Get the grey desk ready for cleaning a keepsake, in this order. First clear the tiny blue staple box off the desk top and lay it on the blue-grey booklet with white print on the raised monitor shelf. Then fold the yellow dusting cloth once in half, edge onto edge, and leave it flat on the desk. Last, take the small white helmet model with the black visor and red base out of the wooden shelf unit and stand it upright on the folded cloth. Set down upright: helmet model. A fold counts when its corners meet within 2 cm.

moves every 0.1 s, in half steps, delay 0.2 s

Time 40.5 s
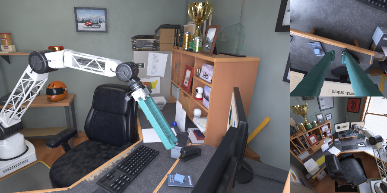C518 R534629459551583480535501593030e359535520

R496516614504492506500
R496520612504492506500
R498524612503492508500
R496520614504492506500
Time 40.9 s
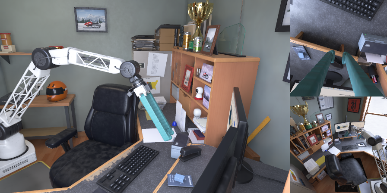C518 R533632483549585483531501595030e358532530

R496520612504492506500
R496520612504492506500
R498524612504492506500
R498526612504492506500
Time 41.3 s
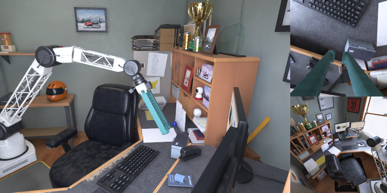C518 R533636506547587487526501597030e358530540

R498524614504492506500
R498528612503492508500
R496528612504492506500
R496528612504492506500
